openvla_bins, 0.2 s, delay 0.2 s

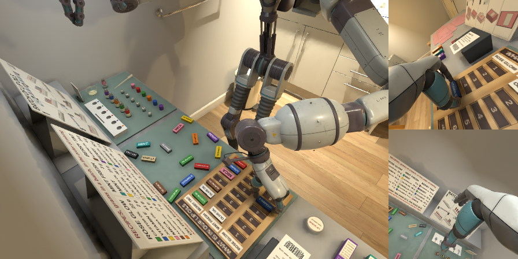R -267 -336 673, 5 70 72, -71 53 -47, 119, tips 21 -13 152, 30 130 154, 6 130 155. L 236 238 782, 5 70 72, -68 -50 54, 33, tips 22 -21 153, 22 -94 154, 9 -56 79. Camera 782, -4 -70 -71

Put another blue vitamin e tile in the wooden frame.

128 128 128 128 128 128 255 128 128 128 128 128 128 128 128 128 128 128 128 128 128 128 80 128 130 128 128 127 128 128 128 128
